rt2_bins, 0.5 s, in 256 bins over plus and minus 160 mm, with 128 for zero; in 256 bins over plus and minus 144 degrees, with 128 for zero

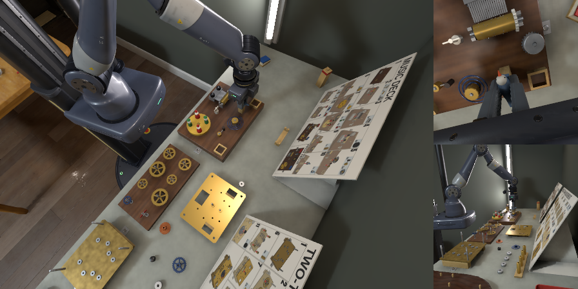R 492 159 83, -2 1 -100, 23 97 0, 16. Base. Camera 625 -280 720, -22 37 -90, 92 37 -8

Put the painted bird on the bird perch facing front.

0 128 128 127 128 128 128 184 128 128 128
